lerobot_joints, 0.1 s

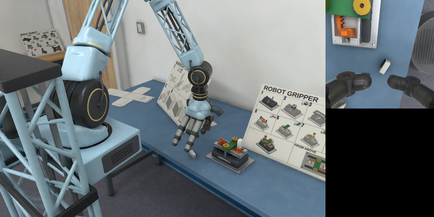R joints -19 39 -38 132 60 28 115, 516 -113 113, 1 2 -100, -100 7 -1, 23, tips 0 -25 158, 30 122 159, 0 22 160, -30 125 157. Torso joints 581. Base. Camera -289 -628 717, 67 60 -44, 64 -77 -6
{"j1.pos": -18.6, "j2.pos": 38.8, "j3.pos": -38.1, "j4.pos": 132.3, "j5.pos": 59.7, "j6.pos": 27.9, "j7.pos": 115.0, "grip.pos": 15, "thumb_x.pos": 0.0, "thumb_y.pos": -24.5, "thumb_z.pos": 157.9, "index_x.pos": 30.3, "index_y.pos": 122.1, "index_z.pos": 159.4, "middle_x.pos": 0.0, "middle_y.pos": 22.0, "middle_z.pos": 160.1, "ring_x.pos": -30.3, "ring_y.pos": 124.6, "ring_z.pos": 156.9, "t1.pos": 580.6, "forward.pos": 0.0, "left.pos": 0.0, "turn_left.pos": 0.0}

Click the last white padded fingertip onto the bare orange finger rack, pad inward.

{"j1.pos": -21.5, "j2.pos": 40.6, "j3.pos": -39.3, "j4.pos": 134.0, "j5.pos": 65.9, "j6.pos": 27.4, "j7.pos": 127.3, "grip.pos": 15, "thumb_x.pos": 0.0, "thumb_y.pos": -24.5, "thumb_z.pos": 158.3, "index_x.pos": 30.3, "index_y.pos": 125.1, "index_z.pos": 156.4, "middle_x.pos": 0.0, "middle_y.pos": 22.6, "middle_z.pos": 159.6, "ring_x.pos": -30.3, "ring_y.pos": 124.6, "ring_z.pos": 156.5, "t1.pos": 579.7, "forward.pos": 0.0, "left.pos": 0.0, "turn_left.pos": 0.0}
